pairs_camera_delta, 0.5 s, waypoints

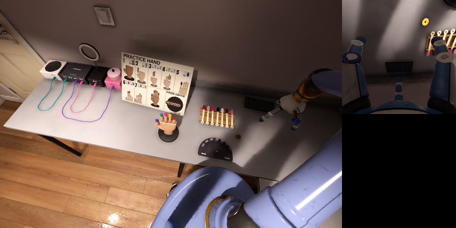R 511 12 734, 0 51 86, -67 -63 38, 142, tips 0 -82 146, 71 41 147, -71 41 147. Base. Head 33 59. Camera 826, 0 -51 -86

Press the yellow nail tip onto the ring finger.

done
